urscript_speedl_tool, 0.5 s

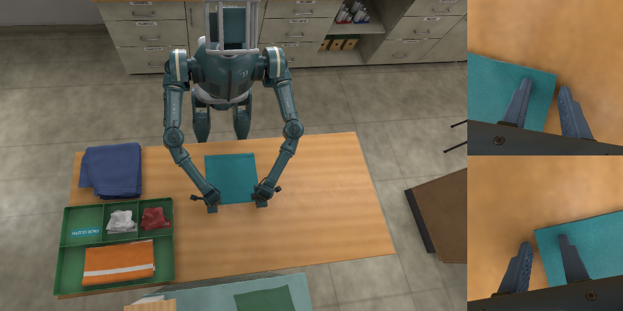R -7 1307 274, -1 100 8, -11 -8 99, 32. L 228 1307 304, -1 100 7, 12 7 -99, 32. Base. Camera 1323, 7 92 38, 100 -8 0

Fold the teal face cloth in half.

speedl(in_tool([0.000, -0.001, 0.010, 0.00, 0.00, 0.00]), a=5) # right
rq_move(180) # right
speedl(in_tool([0.000, -0.001, 0.010, 0.00, 0.00, 0.00]), a=5) # left
rq_move(180) # left
set_base([0.000, 0.000, 0.000])
